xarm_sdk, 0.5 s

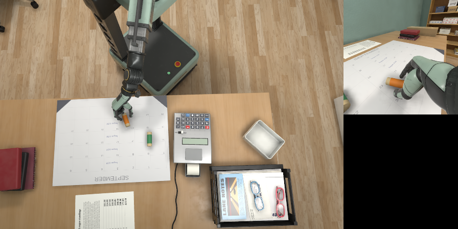R 357 -515 780, 50 -25 -83, -46 -89 0, 23, tips 15 21 125, 15 73 125, 6 44 74, -10 40 66. Camera 689 -527 1943, -14 15 -98, 73 69 0
arm.set_servo_cartesian([356.9, -515.4, 779.9, -179.8, -34.1, -27.2])
arm.set_gripper_position(200)
arm.move_thumb(14.9, 20.7, 124.5)
arm.move_index(15.3, 73.0, 125.1)
arm.move_middle(6.4, 43.6, 74.1)
arm.move_ring(-10.1, 40.2, 66.2)

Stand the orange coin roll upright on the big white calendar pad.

arm.set_servo_cartesian([359.0, -519.3, 771.5, -179.8, -34.1, -26.1])
arm.set_gripper_position(207)
arm.move_thumb(15.0, 19.6, 124.7)
arm.move_index(15.2, 73.4, 125.1)
arm.move_middle(6.5, 43.7, 74.3)
arm.move_ring(-10.1, 40.2, 66.8)
